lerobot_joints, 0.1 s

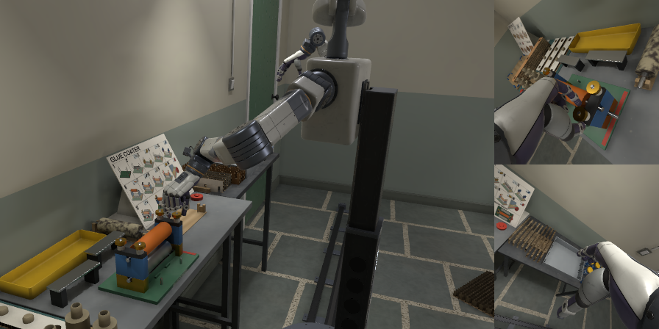R joints 2 70 52 130 87 -112 26, 340 -422 515, 0 0 -100, 100 0 0, 96, tips 15 -12 123, 21 106 124, 4 106 125, -13 107 122, -28 104 102. L joints 26 73 -56 120 26 -87 113, 419 421 161, 0 0 -100, -49 -87 0, 17, tips 10 -24 124, 20 -69 125, 7 -45 69, -10 -42 62, -21 -40 56. Torso joints 900. Base. Camera -241 1412 701, 37 -88 -30, -91 -40 4
{"right_j1.pos": 2.1, "right_j2.pos": 70.1, "right_j3.pos": 51.7, "right_j4.pos": 130.5, "right_j5.pos": 86.9, "right_j6.pos": -111.8, "right_j7.pos": 26.0, "right_grip.pos": 100, "right_thumb_x.pos": 15.0, "right_thumb_y.pos": -12.0, "right_thumb_z.pos": 123.1, "right_index_x.pos": 21.1, "right_index_y.pos": 105.7, "right_index_z.pos": 124.2, "right_middle_x.pos": 4.0, "right_middle_y.pos": 106.2, "right_middle_z.pos": 125.3, "right_ring_x.pos": -12.5, "right_ring_y.pos": 106.7, "right_ring_z.pos": 121.6, "right_little_x.pos": -28.1, "right_little_y.pos": 104.4, "right_little_z.pos": 102.2, "left_j1.pos": 25.9, "left_j2.pos": 73.1, "left_j3.pos": -56.1, "left_j4.pos": 120.5, "left_j5.pos": 26.0, "left_j6.pos": -86.7, "left_j7.pos": 112.6, "left_grip.pos": 18, "left_thumb_x.pos": 9.5, "left_thumb_y.pos": -24.3, "left_thumb_z.pos": 124.2, "left_index_x.pos": 20.3, "left_index_y.pos": -68.7, "left_index_z.pos": 125.4, "left_middle_x.pos": 6.8, "left_middle_y.pos": -44.7, "left_middle_z.pos": 68.8, "left_ring_x.pos": -10.0, "left_ring_y.pos": -41.6, "left_ring_z.pos": 62.3, "left_little_x.pos": -21.3, "left_little_y.pos": -40.3, "left_little_z.pos": 56.2, "t1.pos": 900.2, "forward.pos": 0.0, "left.pos": 0.0, "turn_left.pos": 0.0}

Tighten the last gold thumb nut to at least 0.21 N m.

{"right_j1.pos": 2.1, "right_j2.pos": 70.1, "right_j3.pos": 51.6, "right_j4.pos": 130.5, "right_j5.pos": 86.9, "right_j6.pos": -111.8, "right_j7.pos": 26.0, "right_grip.pos": 100, "right_thumb_x.pos": 14.9, "right_thumb_y.pos": -11.9, "right_thumb_z.pos": 123.1, "right_index_x.pos": 21.1, "right_index_y.pos": 105.6, "right_index_z.pos": 124.3, "right_middle_x.pos": 3.9, "right_middle_y.pos": 106.2, "right_middle_z.pos": 125.3, "right_ring_x.pos": -12.6, "right_ring_y.pos": 106.7, "right_ring_z.pos": 121.6, "right_little_x.pos": -28.2, "right_little_y.pos": 104.3, "right_little_z.pos": 102.2, "left_j1.pos": 25.9, "left_j2.pos": 73.1, "left_j3.pos": -56.1, "left_j4.pos": 120.5, "left_j5.pos": 26.0, "left_j6.pos": -86.7, "left_j7.pos": 112.6, "left_grip.pos": 13, "left_thumb_x.pos": 16.9, "left_thumb_y.pos": -29.5, "left_thumb_z.pos": 122.7, "left_index_x.pos": 15.7, "left_index_y.pos": -63.5, "left_index_z.pos": 123.9, "left_middle_x.pos": 6.8, "left_middle_y.pos": -44.9, "left_middle_z.pos": 68.2, "left_ring_x.pos": -10.0, "left_ring_y.pos": -41.6, "left_ring_z.pos": 62.4, "left_little_x.pos": -20.7, "left_little_y.pos": -40.3, "left_little_z.pos": 55.3, "t1.pos": 900.3, "forward.pos": 0.0, "left.pos": 0.0, "turn_left.pos": 0.0}
